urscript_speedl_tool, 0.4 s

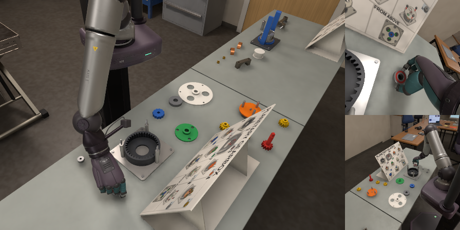R -125 719 381, 0 100 0, 56 0 -83, 25, tips 15 19 125, 16 75 125, 6 44 64, -9 41 57, -21 41 52. Base. Camera 1518, 5 71 70, 100 -7 0

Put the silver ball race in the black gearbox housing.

speedl(in_tool([0.119, -0.012, -0.123, 0.00, 0.00, 0.16]), a=5)
rq_move(227)
set_thumb([0.000, 0.000, 0.000])
set_index([0.000, 0.000, 0.000])
set_middle([0.000, 0.001, -0.004])
set_ring([-0.002, 0.005, -0.004])
set_little([0.000, 0.000, 0.000])
set_base([0.000, 0.000, 0.000])
